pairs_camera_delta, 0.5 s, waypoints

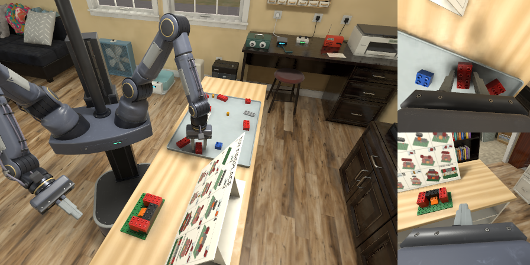R -372 253 676, 74 67 4, -49 58 -66, 0. L 1 68 1040, 0 75 66, -100 0 0, 43. Base. Camera 765, 0 -75 -66

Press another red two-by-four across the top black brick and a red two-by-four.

R: position x=+0 y=+0 z=+0 grip=+1 | L: position x=+0 y=-1 z=+0 rotation rx=+0.0 ry=-0.2 rz=-0.6 grip=-43 | base forward=+0 left=+0 turn_left=+0.0
